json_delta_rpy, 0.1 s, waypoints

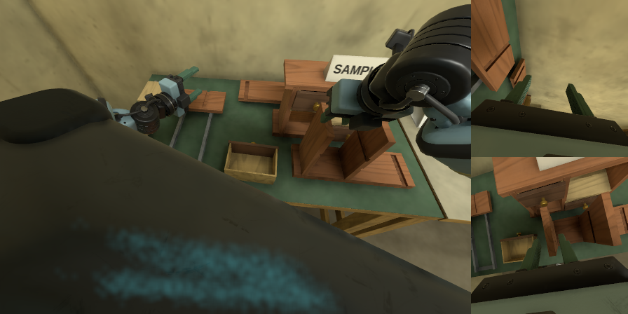R 474 -28 242, 43 19 -88, 38 -93 -2, 36. L 531 396 153, 99 -10 -4, 5 0 100, 70. Base. Head 28 58. Camera 124 32 535, 47 25 -85, 47 -88 0

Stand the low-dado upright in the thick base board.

{"right": {"position": {"x": -0.1, "y": -0.2, "z": -0.4}, "rotation": {"roll": -0.4, "pitch": 0.7, "yaw": -0.3}}, "left": {"position": {"x": 1.7, "y": -38.0, "z": -41.0}, "rotation": {"roll": -0.5, "pitch": 3.2, "yaw": 17.1}, "grip": 0.69}, "base": {"forward": 0.0, "left": 0.1, "turn_left": 0.0}, "head": {"pan": 0.2, "tilt": -0.1}}
